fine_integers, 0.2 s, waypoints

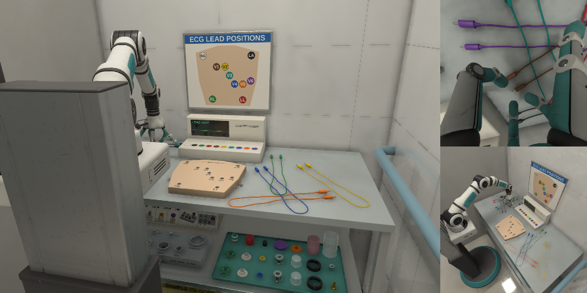R 703 197 66, 0 0 -100, 97 22 0, 40, tips 0 -28 132, 110 -36 132, 16 23 133, -16 22 132, -109 -35 132. Base. Camera -581 -437 570, 91 22 -35, 23 -97 -3
70302,19728,6579,-19576,-24568,3,3988,0,-2808,13245,10995,-3552,13188,1638,2273,13273,-1640,2236,13232,-10936,-3517,13245,0,0,0

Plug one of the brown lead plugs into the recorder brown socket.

70370,19721,4922,-19488,-24639,34,3990,0,-2862,13272,11356,-3723,12791,1691,2246,13220,-1692,2223,13249,-11389,-3657,12792,3,-24,-5
